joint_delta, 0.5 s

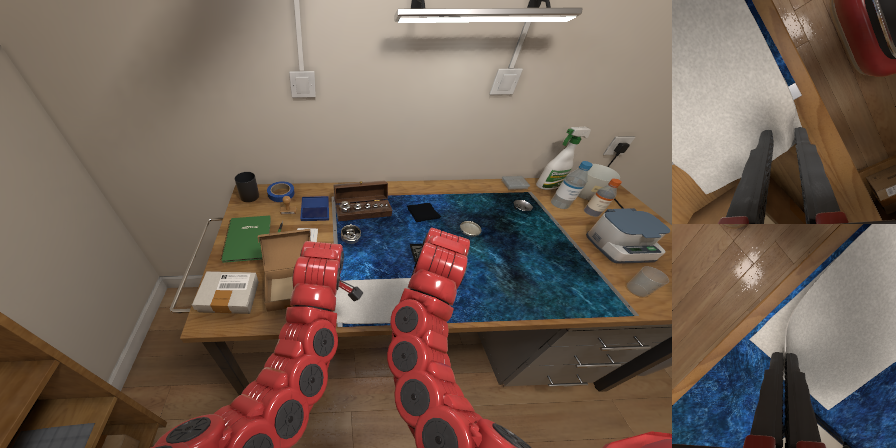R joints 37 12 -31 21 -55 -39 20, 595 -252 795, 5 0 -100, 74 67 4, 2. L joints 13 13 -28 16 -45 -38 76, 591 5 765, 0 0 -100, -91 40 0, 21. Torso joints 634. Camera 167 -4 1506, 73 -3 -69, -4 -100 0

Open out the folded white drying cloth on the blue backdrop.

R500500500500500500500499 L510506503492525503517497
